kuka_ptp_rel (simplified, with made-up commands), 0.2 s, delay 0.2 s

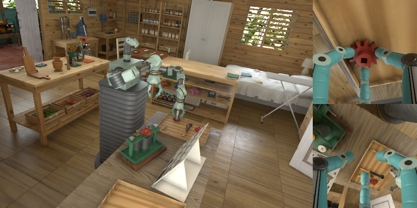R joints 115 54 -83 111 -120 140 101, 408 -282 327, 1 0 -100, 7 100 0, 46, tips 0 -31 147, 27 15 147, -27 16 146. L joints 93 12 -110 82 -109 84 -33, 533 30 38, 0 0 -100, 23 -97 0, 43, tips 0 30 146, 25 -15 146, -26 -15 147. Torso joints 427. Base. Camera 930 -1540 910, -32 84 -43, 91 40 10

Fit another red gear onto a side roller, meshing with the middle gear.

R: GRIP(46.0)
L: PTP_REL {A1 -0.04, A2 0.05, A3 -0.03, A4 -0.01, A5 -0.02, A6 -0.04, A7 -0.03}
L: GRIP(30.8)
L: SET_thumb({thumb_x 0.0, thumb_y -2.4, thumb_z 0.0})
L: SET_index({index_x -2.0, index_y 0.4, index_z 0.0})
L: SET_middle({middle_x 2.0, middle_y 1.3, middle_z 0.0})
